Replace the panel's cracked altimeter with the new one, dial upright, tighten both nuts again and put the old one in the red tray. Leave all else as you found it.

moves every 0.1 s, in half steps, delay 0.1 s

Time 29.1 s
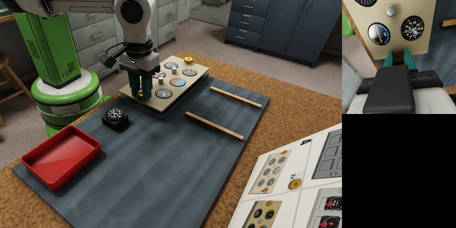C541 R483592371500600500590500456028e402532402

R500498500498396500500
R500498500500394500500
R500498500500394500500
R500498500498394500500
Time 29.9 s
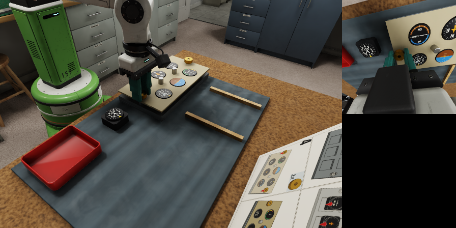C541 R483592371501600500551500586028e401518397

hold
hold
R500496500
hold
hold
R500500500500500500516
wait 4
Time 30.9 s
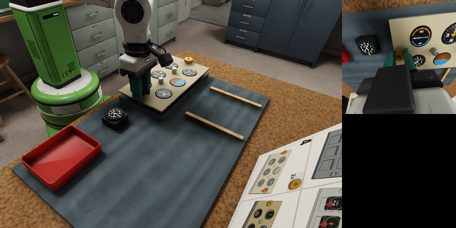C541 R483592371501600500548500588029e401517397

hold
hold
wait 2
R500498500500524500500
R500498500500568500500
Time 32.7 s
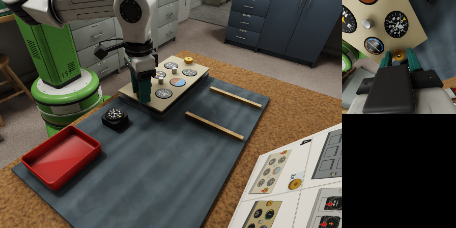C541 R482592371500600499538499407044e406543408

R498500500502610500500
R500500502500600500500
R500500502500560500500
hold
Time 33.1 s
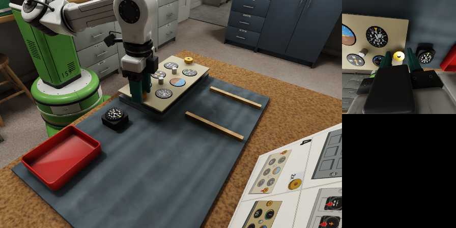C541 R482592371500600500460500408044e411553414

R500498500
hold
hold
R500500500500500500496
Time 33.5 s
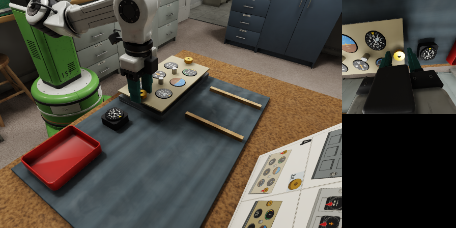C541 R482592371500600500452500412044e412554415

hold
hold
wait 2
R500500500500500500496
hold
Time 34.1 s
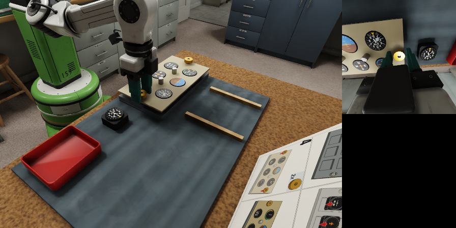C541 R482592371500600500452500412040e412554415

R500498500500500500496
hold
R500500500500500500496
hold
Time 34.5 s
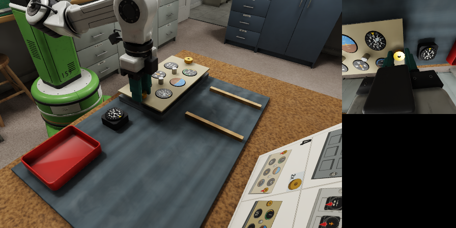C541 R482592371500600500452500412032e412554415

R500500500500500500496
hold
R500500500500500500496
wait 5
R500500500500490500500
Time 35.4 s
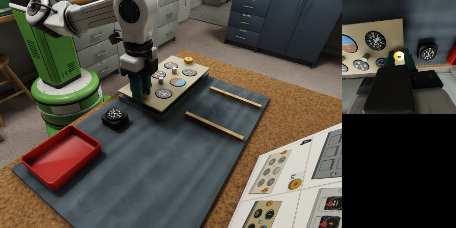C541 R482592371500600500452500412029e412554415

R500500500500452500500
R500500500498414500500
R500500500498398500500
R500500500498396500500
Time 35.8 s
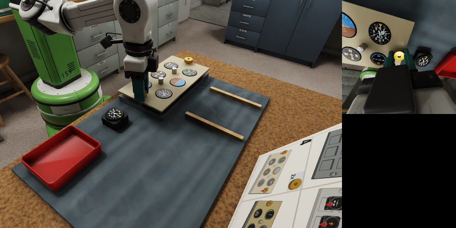C541 R482592371500600500493500400029e410551413

R500500500498394502500
R500500500498394502500
R500500500500394500500
R500500500500394500500
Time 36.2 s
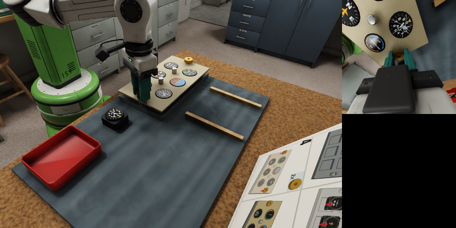C541 R482592371500600499566499425029e406543408

R500500500500394500500
R500498500500394500500
R500498500498394500500
R500498500498394500500
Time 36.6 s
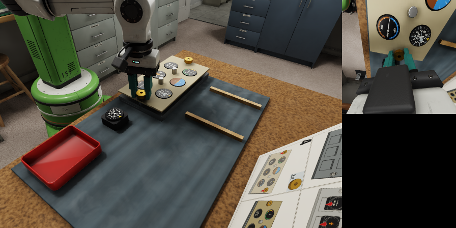C541 R483592371501600499600499494029e403534403

R500498500500396500500
R500498500500396500500
R500498500500394500500
R500498500500404500500
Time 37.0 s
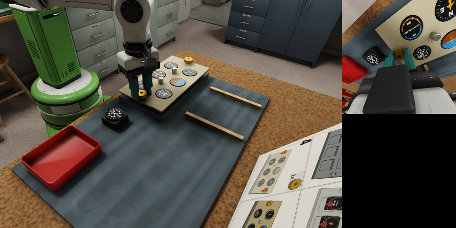C541 R483592371501600500576499566029e401527400

R500498500500442500500
R500498500500480500500
hold
hold
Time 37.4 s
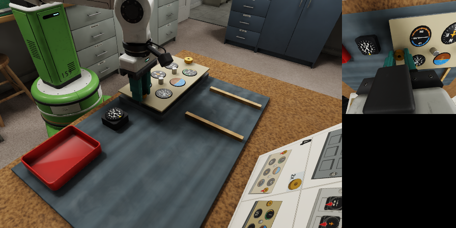C541 R483592371501600500548499588029e401522398

R500496500
hold
hold
R500500500500500500516
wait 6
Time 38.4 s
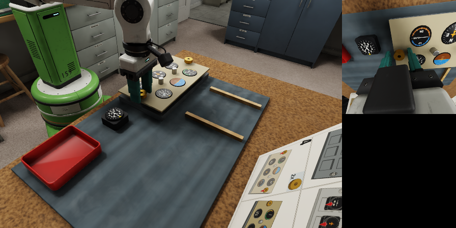C541 R483592371501600500548499588045e401522398

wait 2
R500498500500524500500
R500498500500568500500
R500500500500598500500
R500500502500608500500
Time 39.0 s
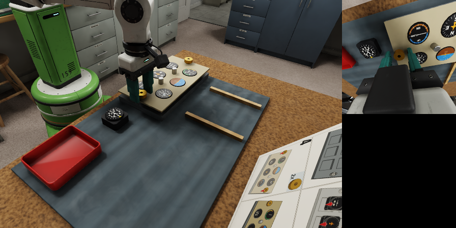C541 R483591371501600500566499575045e401525399

R500500500500610500500
R500500500500610500500
R498500500500610500500
R500498500500610500500
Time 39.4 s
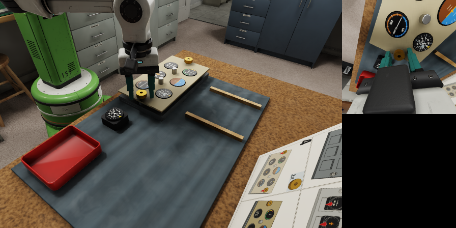C541 R483592371501600499600499503045e402534403

R500498500500610500500
R500500500500608500500
R500500500500608500500
R500500500502610500500
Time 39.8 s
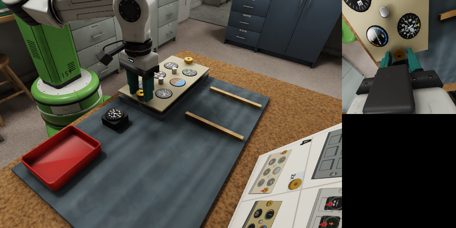C541 R482591371501600499571499430045e405544408

R500500500502610500500
R500500500500610500500
R502500500500610500500
R500500500500600500500
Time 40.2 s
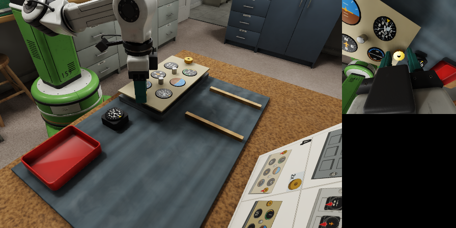C541 R482591371500600499497499400045e411553415

R500500502500560502500
hold
R500500500500502500500
hold
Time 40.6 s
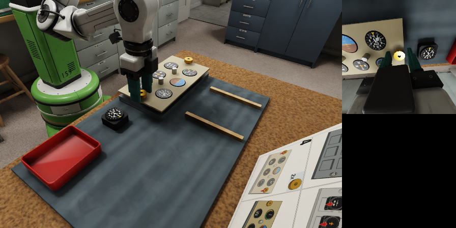C541 R482591371499600500452499412045e416558418

hold
R500500500500498500496
hold
hold
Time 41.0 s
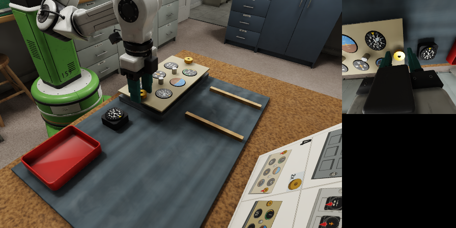C541 R482592371500600500452500412045e416558418

R500498500
R500498500500500500496
R500498500500500500496
R500500500500500500496
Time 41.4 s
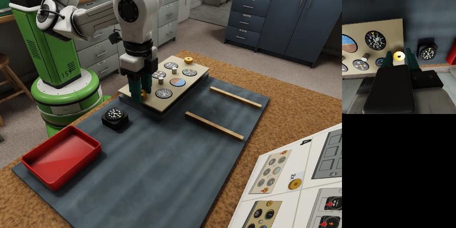C541 R482592371500600500452500412039e416558418

R500500500500500500496
R500500500500500500496
R500500500500500500496
R500500500500500500496
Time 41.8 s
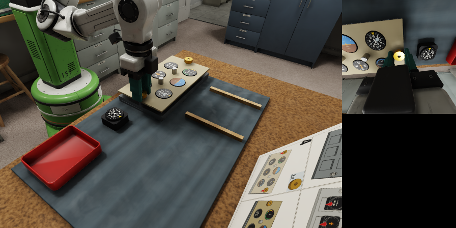C541 R482592371500600500452500412031e416558418

R500498500500500500496
hold
R500498500500500500496
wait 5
R500498500500490500500
R500498500500450500500
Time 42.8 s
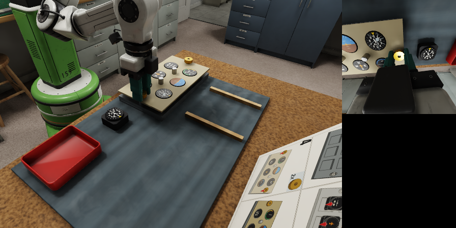C541 R482592371500600500453500412029e416558418

R500498500500410500500
R500498500500392500500
R500498500498390500500
R500498500498388500500
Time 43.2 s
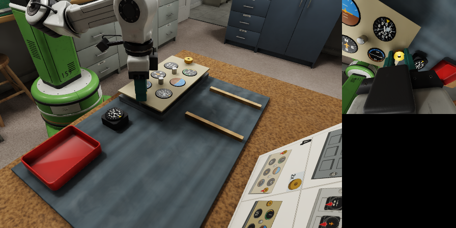C541 R482592371500600499516500401029e412554415

R500498500500388500500
R500498500500390500500
R500498500498390500500
R500498500498388500500
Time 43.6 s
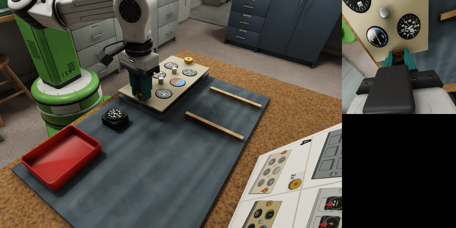C541 R483592371500600499583499445029e407545409

R500498500498388500500
R500498500500388500500
R500498500500388500500
R500498500498390500500
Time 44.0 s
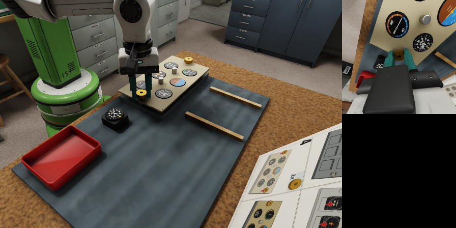C541 R483591371501600500597499524029e403537404

R500498500498418500500
R500498500500462500500
R500498500500490500500
hold
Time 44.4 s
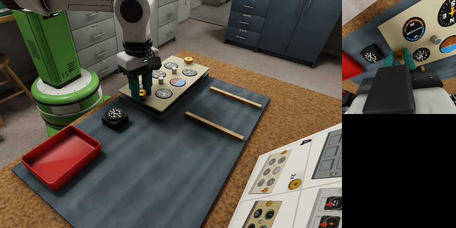C541 R483591371501600500575499566029e402530402

R500500500
R500498500
R500496500
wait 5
R500496500500500500516
hold
hold
hold
hold
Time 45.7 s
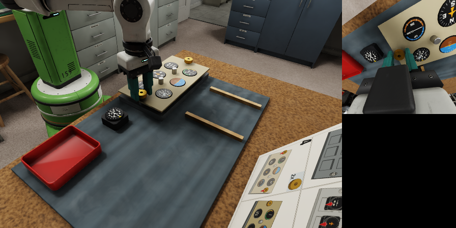C541 R483591371501600500575499566038e402530402

hold
hold
R500504502500500500492
R498508502500500502500
hold
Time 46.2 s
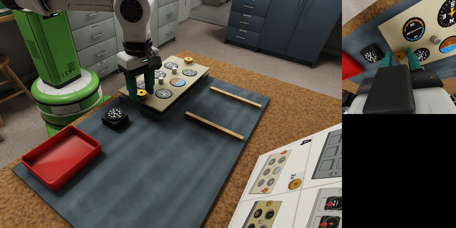C541 R483592371501600500575499566045e402530402

hold
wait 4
R500500500500500500496
hold
hold
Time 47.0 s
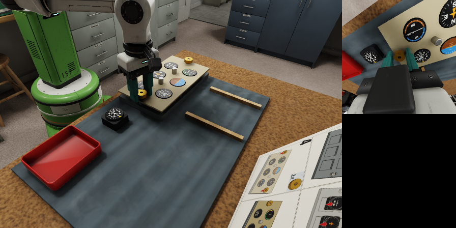C541 R483592371500600500575500566037e402531402

hold
R500498500500500500496
hold
R500498500500500500496
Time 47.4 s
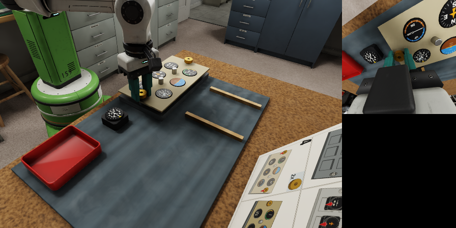C541 R483592371500600500575500566029e402531402

hold
hold
hold
R500498500500500500505
hold
hold
hold
R500500500500500500516
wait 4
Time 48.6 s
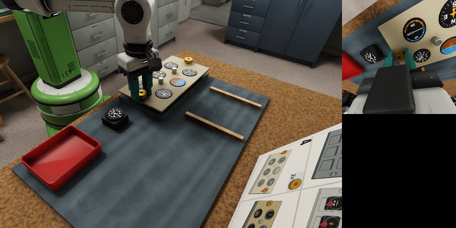C541 R483592371500600500575500566035e402531402

hold
hold
hold
R500498500500524500500
R500498500500568500500
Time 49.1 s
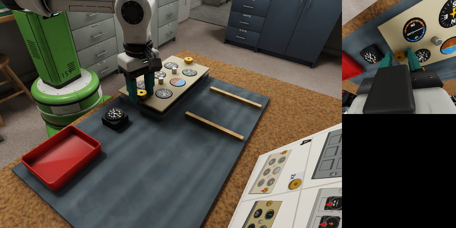C541 R483592371500600500576500565044e402531402

R500500502500598500500
R500500502500608500500
R500500500500610500500
R500500500500610500500
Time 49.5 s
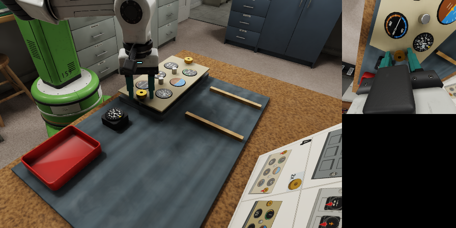C541 R483592371500600500600500499044e404538405

R500500500500610502500
R500500500500610502500
R500500500500610500500
R500500500500608500500
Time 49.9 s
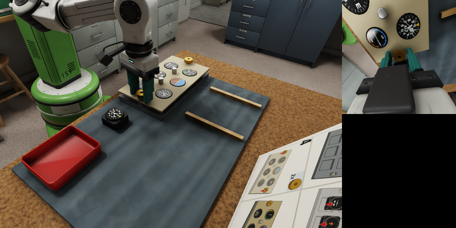C541 R482592371500600500568500426044e408548411

R500500502500608500500
R500500502500610500500
R500498500500610502500
R500500500500610502500
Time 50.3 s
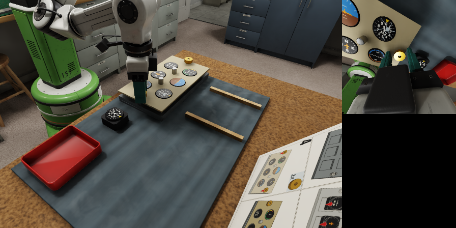C541 R482592371500600500493500400044e414557417

R500500500500610500500
R500500500500598500500
R500500500500558500500
R500498500500520500500
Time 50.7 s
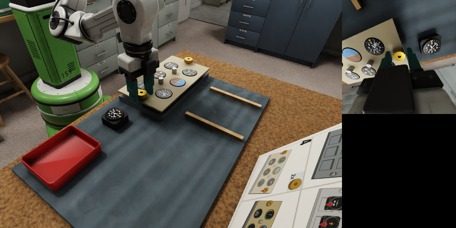C541 R482592371500600501428500431044e421563423

R500498500
hold
hold
R500500500500500500496
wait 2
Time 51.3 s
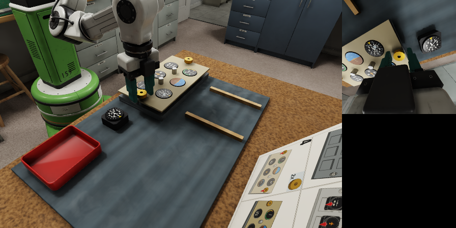C541 R482592371500600501425500434044e421563423

hold
R500500500500500500496
hold
R500498500500500500496
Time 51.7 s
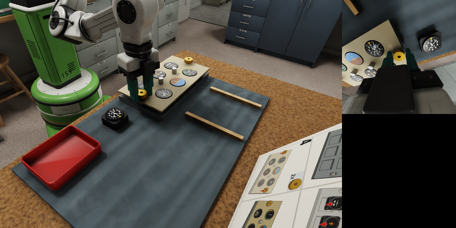C541 R482592371500600501425500434036e421563423

hold
R500500500500500500496
hold
R500500500500500500496
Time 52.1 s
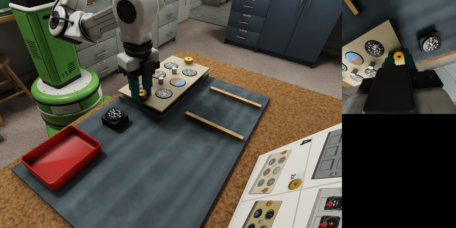C541 R482592371500600501425500434029e421563423

hold
R500500500500500500496
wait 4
R500500500500496500500
R500500500500480500500
R500500500500466500500
